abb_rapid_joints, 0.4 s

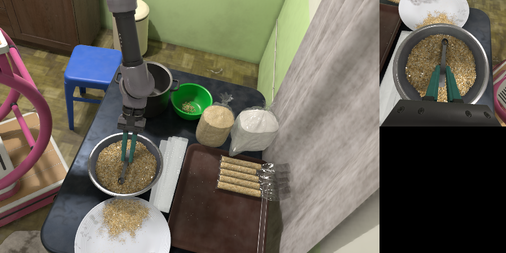R joints 26 68 -25 101 -44 23 -55, 515 -591 777, -37 -43 -82, -76 65 0, 14. Camera 250 -1116 1740, 43 44 -79, 82 -55 13
MoveAbsJ [26.5,68.3,-24.6,100.7,-44.0,22.7,-54.6], vmax, fine, tool0;
g_MoveTo 13.5;

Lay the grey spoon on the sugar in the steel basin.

MoveAbsJ [26.5,68.4,-24.5,100.6,-44.0,22.8,-54.7], vmax, fine, tool0;
g_MoveTo 30.5;
